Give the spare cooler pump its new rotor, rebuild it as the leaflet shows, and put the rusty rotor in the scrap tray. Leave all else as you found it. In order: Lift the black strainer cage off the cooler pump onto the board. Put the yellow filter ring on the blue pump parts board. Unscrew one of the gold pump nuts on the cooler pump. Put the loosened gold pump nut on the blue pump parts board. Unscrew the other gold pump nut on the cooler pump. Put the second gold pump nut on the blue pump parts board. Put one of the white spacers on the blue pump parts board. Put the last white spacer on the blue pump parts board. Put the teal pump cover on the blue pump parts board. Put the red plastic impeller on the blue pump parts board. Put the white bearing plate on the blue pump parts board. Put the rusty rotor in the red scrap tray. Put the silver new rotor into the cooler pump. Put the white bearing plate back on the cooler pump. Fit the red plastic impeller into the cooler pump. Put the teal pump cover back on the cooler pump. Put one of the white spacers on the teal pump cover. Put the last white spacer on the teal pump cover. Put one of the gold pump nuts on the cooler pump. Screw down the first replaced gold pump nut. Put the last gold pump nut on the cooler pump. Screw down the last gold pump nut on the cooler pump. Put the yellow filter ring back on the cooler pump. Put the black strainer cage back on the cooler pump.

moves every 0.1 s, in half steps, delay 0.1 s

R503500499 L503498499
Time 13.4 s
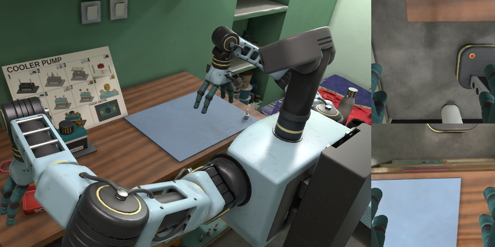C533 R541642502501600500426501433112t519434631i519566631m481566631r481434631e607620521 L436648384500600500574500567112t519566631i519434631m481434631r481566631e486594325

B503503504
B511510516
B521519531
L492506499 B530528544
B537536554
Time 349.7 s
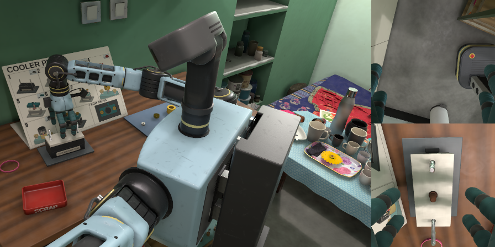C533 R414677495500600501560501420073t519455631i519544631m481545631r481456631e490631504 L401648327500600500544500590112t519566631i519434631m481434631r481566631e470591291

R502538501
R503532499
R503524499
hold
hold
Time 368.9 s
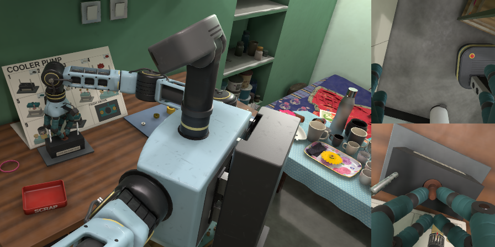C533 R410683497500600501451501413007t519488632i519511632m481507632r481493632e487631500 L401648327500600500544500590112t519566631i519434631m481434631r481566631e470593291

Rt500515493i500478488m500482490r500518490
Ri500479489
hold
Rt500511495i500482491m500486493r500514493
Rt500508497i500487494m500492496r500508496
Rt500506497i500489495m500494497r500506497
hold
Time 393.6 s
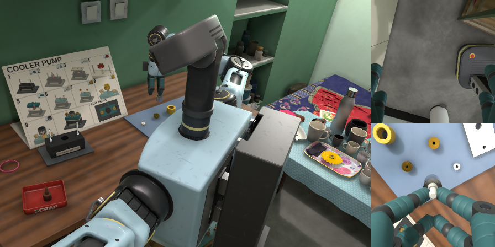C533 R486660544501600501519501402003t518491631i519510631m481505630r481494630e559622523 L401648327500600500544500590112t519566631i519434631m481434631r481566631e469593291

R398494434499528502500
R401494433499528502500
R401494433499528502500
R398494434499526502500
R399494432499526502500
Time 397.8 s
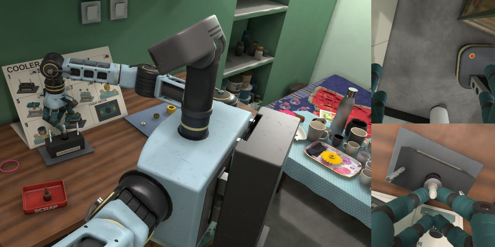C533 R410676497500600501451501413004t518490631i519510631m481506631r481494630e486627501 L401648327500600500544500590112t519566631i519434631m481434631r481566631e470593291

hold
R502500501
R502502501
R502506501
R504506501
R504508501
R504506501
R502508501
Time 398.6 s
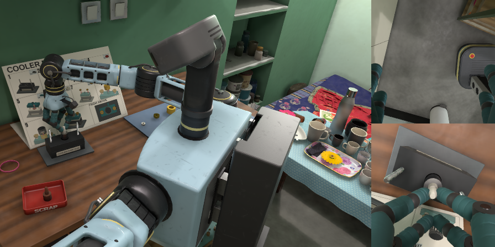C533 R410677497500600500451501413004t518490631i519510631m481506631r481494630e486628500 L401648327500600500544500590112t519566631i519434631m481434631r481566631e470593291

R502508501
R504508501
R504508501
R504510501
R504510499
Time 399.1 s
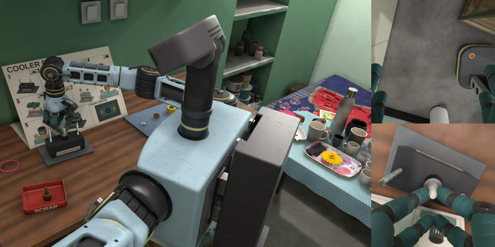C533 R410679497500600501451501413004t518490631i519510631m481506631r481494630e486629500 L401648327500600500544500590112t519566631i519434631m481434631r481566631e470593291

R503510499
R502510501
R502508501
R504506501
R504506501
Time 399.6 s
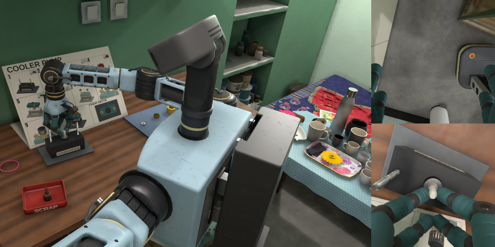C533 R410682497501600500451501413004t518490631i519510631m481506631r481494630e486630500 L401648327500600500544500590112t519566631i519434631m481434631r481566631e470593291

R504506501
R504506501
R502504501
R502504501
R503504499
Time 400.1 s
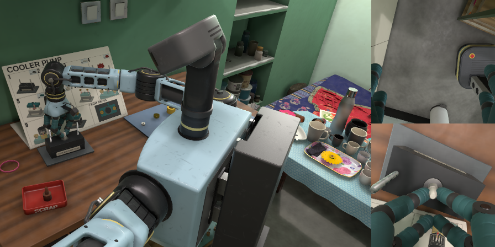C533 R410683497500600501451501413004t518490631i519510631m481506631r481494630e486630500 L401648327500600500544500590112t519566631i519434631m481434631r481566631e470593291

R504506499
R504498501t500506498i500491497m500493497r500507497
hold
hold
Rt500506497i500491496
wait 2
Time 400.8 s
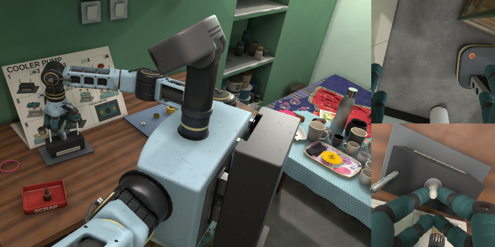C533 R410683497501600500451501413004t518491631i519510631m481506631r481494630e486630500 L401648327500600500544500590112t519566631i519434631m481434631r481566631e470593291

Rt500503499i500495498m500496498r500504498
Rt500500501i500500501m500501500r500501500
Rt500498500i500502500m500502500r500498500
Rt500496500i500504500m500504500r500496500
Rt500489499i500510499m500511500r500488500
Rt500478500i500522499m500523500r500477500
Rt500470500i500530499m500533500r500467500
Rt500476500i500525500m500528500r500472500
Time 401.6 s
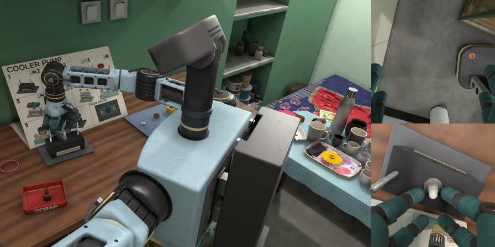C533 R410683497501600500451501413025t518479631i519520631m481517631r481483631e486630500 L401648327500600500544500590112t519566631i519434631m481434631r481566631e470593291

hold
hold
Rr500496500
Rm500502500
hold
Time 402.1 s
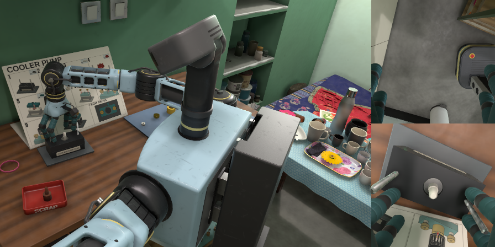C533 R410683497500600500451501413074t518455631i519545631m481545631r481455631e486630500 L401648327500600500544500590112t519566631i519434631m481434631r481566631e470593291

hold
R504490501
R504476501
R504452501
R504428499
R510414501500498500500
R524410504500496500500
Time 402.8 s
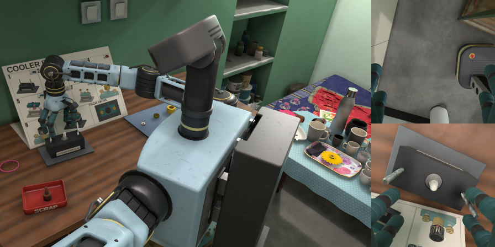C533 R410676497500600501451501413074t518455631i519545631m481545631r481455631e486627501 L401648327500600500544500590112t519566631i519434631m481434631r481566631e470593291

R548432513500488500500
R576464520500478500500
R599492526501468498500
R612508531499464497500
R618514531499464497500
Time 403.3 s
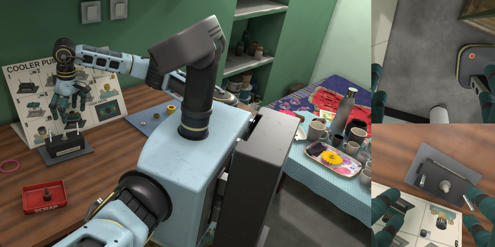C533 R421663500499600501462501408074t518455631i519545631m481545631r481455631e496624510 L401648327500600500544500590112t519566631i519434631m481434631r481566631e470593291

R619514529499464497500
R619512529499464497500
R619510529499464497500
R620512532499464497500
R620512532499464497500
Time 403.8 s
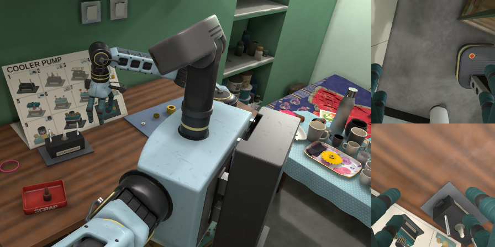C533 R447666507499600502488502401074t518455631i519545631m481545631r481455631e520627523 L401648327500600500544500590112t519566631i519434631m481434631r481566631e470593291

R620512532499464496500
R619512529499464496500
R619512529499464497500
R617512529499464497500
R619512529499464497500
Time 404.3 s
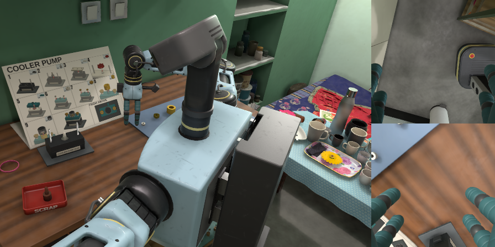C533 R473668513499600502516502401074t518455631i519545631m481545631r481455631e548625525 L401648327500600500544500590112t519566631i519434631m481434631r481566631e469593291

R617512529499464497500
R617514529499464497500
R617514529499464497500
R610514526499462497500e597476437
R593512524501462498500
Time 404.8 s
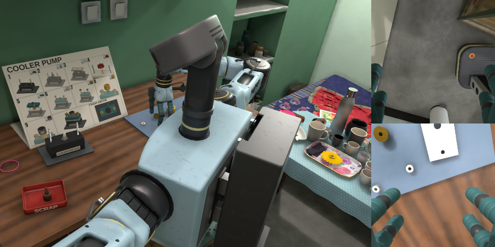C533 R499672520499600501543501410074t518455631i519545631m481545631r481455631e575618515 L401648327500600500544500590112t519566631i519434631m481434631r481566631e469593291

R581524524501470498500
R579544528501482498500
R568566528
R551580524
R528578516
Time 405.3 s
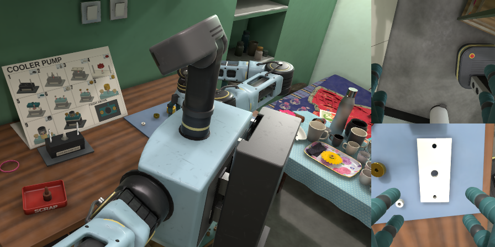C533 R517679526500600501560501420074t518455631i519545631m481545631r481455631e589614502 L401648327500600500544500590112t519566631i519434631m481434631r481566631e469593291

R512566508
R503544503
R502524501
R501508498
hold
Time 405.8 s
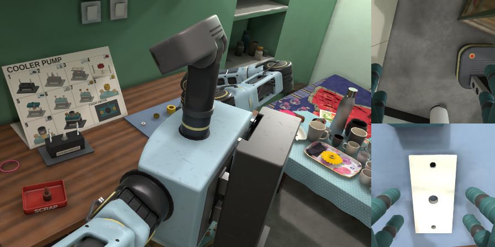C533 R521693528500600501560501420074t518455631i519545631m481545631r481455631e589613503 L401648327500600500544500590112t519566631i519434631m481434631r481566631e469593291

hold
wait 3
R498498499
hold
hold
R501500498
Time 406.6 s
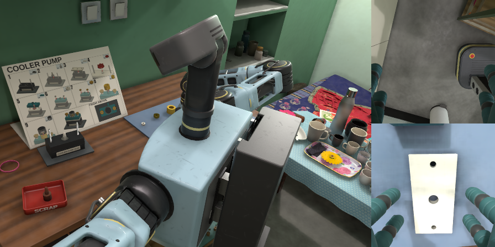C533 R520693528500600501560501420074t518455631i519545631m481545631r481455631e588613503 L401648327500600500544500590112t519566631i519434631m481434631r481566631e469593291

Re503508499
hold
Rt500501500
R503504499t500504500i500494500m500494500r500506500
R503508499t500503500i500497500m500497500r500503500
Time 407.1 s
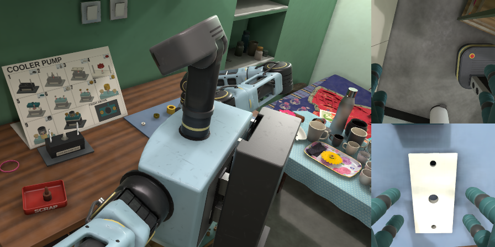C533 R520693528500600501560501420073t518455631i519545631m481545631r481455631e589614503 L401648327500600500544500590112t519566631i519434631m481434631r481566631e469593291

R503514499t500505500i500494500m500493500r500507500
R504518499t500501500i500500499m500500499r500500499
R504518499t500499500i500501500m500501500r500499500
R502514501
Rt500499500i500501500
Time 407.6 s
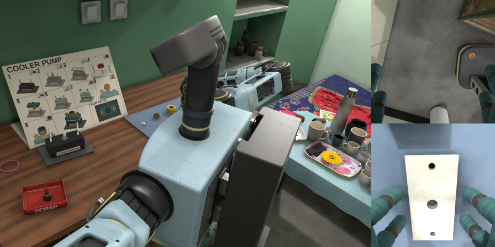C533 R521696528500600501560501420067t518459631i519541631m481541631r481459631e588614504 L401648327500600500544500590112t519566631i519434631m481434631r481566631e469593291

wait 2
R501500498
R501502498
R503504499
R502504501
R502504501
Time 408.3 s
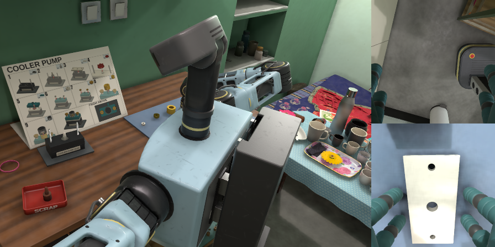C533 R521697527500600501560501420068t518458631i519542631m481542631r481458631e588614504 L401648327500600500544500590112t519566631i519434631m481434631r481566631e469593291

R500504500
R500506500
hold
R503500499
hold
hold
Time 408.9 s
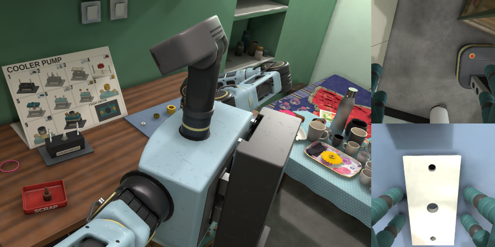C533 R521698528500600501560501420068t518458631i519542631m481542631r481458631e588614505 L401648327500600500544500590112t519566631i519434631m481434631r481566631e469593291

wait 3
Rt500505500i500495500m500495500r500505500
hold
Rt500505500i500495500r500505500
Rt500505500i500495500m500495500r500505500
Rt500505500i500495500m500495500r500505500
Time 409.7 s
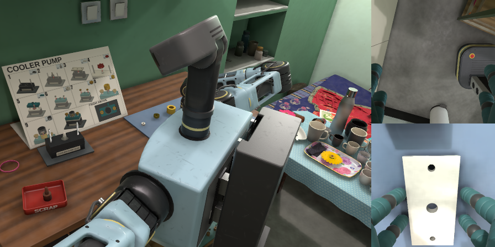C533 R521698527500600501560501420059t518462631i519538631m481539631r481461631e588614504 L401648327500600500544500590112t519566631i519434631m481434631r481566631e469593291

Rt500505500i500495500m500495500r500505500
Rt500499500i500500499m500495500r500505500
Ri500500499m500495500r500500499
Rt500504499i500493499m500494499r500506499
Rt500510499i500486499m500487498r500513498
Rt500513498i500481498m500482497r500519497
Ri500482497
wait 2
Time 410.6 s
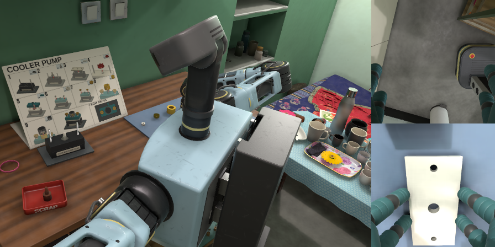C533 R521698527500600501560501420053t518466631i519535631m481535631r481466631e588614504 L401648327500600500544500590112t519566631i519434631m481434631r481566631e469593291

Rm500482497
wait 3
R500498500
R500494500
R500490500
R502486501
R503484499
R501482498
hold
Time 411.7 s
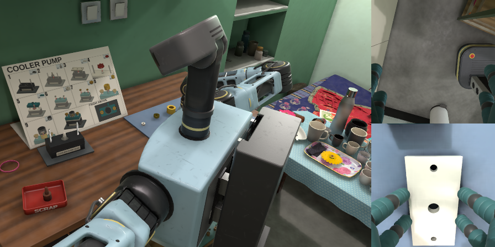C533 R521696528500600501560501420053t518466631i519535631m481535631r481466631e588614504 L401648327500600500544500590112t519566631i519434631m481434631r481566631e469593291

hold
R502498501
R502498501
hold
R501496498
R498484495
R494468494
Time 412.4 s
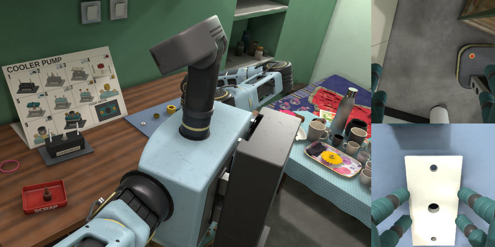C533 R521694528500600501560501420053t518466631i519535631m481535631r481466631e589613503 L401648327500600500544500590112t519566631i519434631m481434631r481566631e469593291

R491444490
R486426486
R470418483
R452418481
R429432479
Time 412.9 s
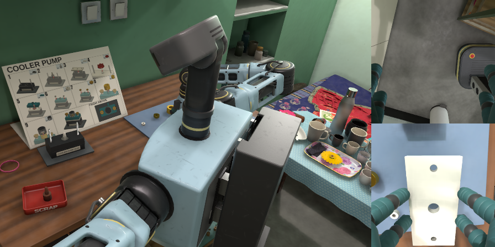C533 R518682525500600501560501420053t518466631i519535631m481535631r481466631e589613502 L401648327500600500544500590112t519566631i519434631m481434631r481566631e469593291

R412452479
R399470479
R394480477
R392484477
R392486477
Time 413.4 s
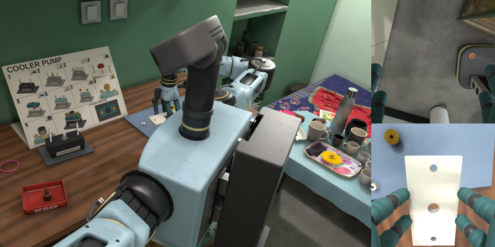C533 R498671521500600501560501420053t518466631i519535631m481535631r481466631e574618516 L401648327500600500544500590112t519566631i519434631m481434631r481566631e469593291

R394486477
R394486477e385526531
R394484477
R394484477
R393484479501498503500
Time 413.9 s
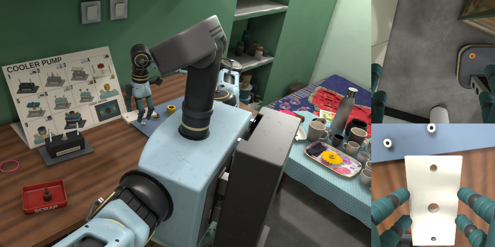C533 R474668517501600501560500420053t518466631i519535631m481535631r481466631e548625525 L401648327500600500544500590112t519566631i519434631m481434631r481566631e469593291

R393486479
R395486480
R395486480
R395486478
R397486474
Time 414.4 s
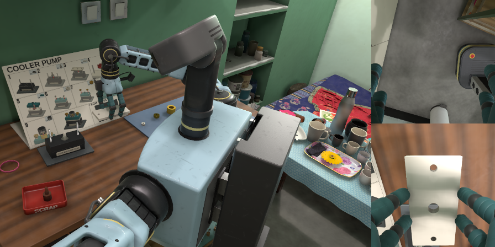C533 R449665512501600500560500420053t518466631i519535631m481535631r481466631e522627523 L401648327500600500544500590112t519566631i519434631m481434631r481566631e469593291

R399490467
R403492457
R406498448
R413504440
R427514442
